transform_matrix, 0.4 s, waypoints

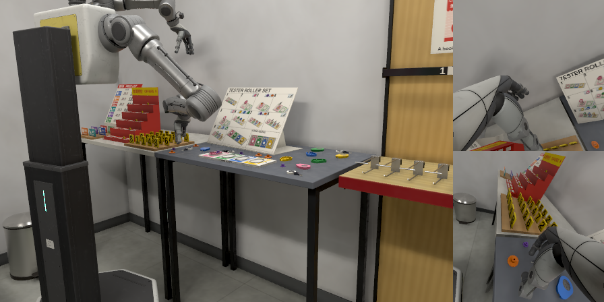R 434 -152 901, -9 8 -99, 72 69 -1, 23, tips 15 23 122, 17 78 123, 6 47 80, -11 43 71. L 674 -41 1348, 0 0 -100, -100 0 0, 104, tips 9 10 133, 25 -112 135, 7 -113 135, -11 -113 131. Base. Camera -932 -1251 1196, 84 51 -19, 51 -86 -3
right matrix: -0.684 0.724 -0.086 0.434 0.719 0.690 0.083 -0.152 0.120 -0.005 -0.993 0.901; gripper: 0.023; thumb: 0.015 0.023 0.122; index: 0.017 0.078 0.123; middle: 0.006 0.047 0.080; ring: -0.011 0.043 0.071
left matrix: 0.001 -1.000 -0.002 0.674 -1.000 -0.001 0.002 -0.041 -0.002 0.002 -1.000 1.348; gripper: 0.104; thumb: 0.009 0.010 0.133; index: 0.025 -0.112 0.135; middle: 0.007 -0.113 0.135; ring: -0.011 -0.113 0.131
base: 0.000 0.000 0.000

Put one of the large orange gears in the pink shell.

right matrix: -0.719 0.689 -0.090 0.432 0.684 0.725 0.081 -0.127 0.121 -0.004 -0.993 0.880
left matrix: 0.001 -1.000 -0.001 0.674 -1.000 -0.001 0.001 -0.041 -0.001 0.001 -1.000 1.348
